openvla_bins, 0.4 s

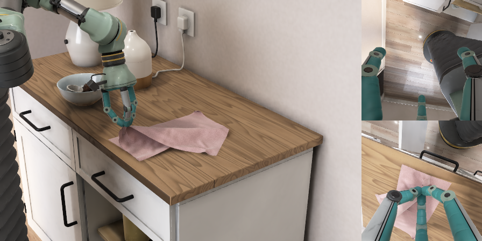R -143 2 1562, 17 97 19, -39 -11 91, 0, tips 0 -7 145, 6 3 145, -8 4 146. L -681 -254 1577, 0 90 44, 99 6 -14, 142, tips 0 82 147, 71 -41 147, -71 -41 147. Camera 757, 0 -90 -44

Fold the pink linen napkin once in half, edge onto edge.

118 142 157 122 139 123 0 128 129 128 127 127 129 129 128 127 128 128 128 128 128 128 255 128 128 128 128 128 128 128 128 128
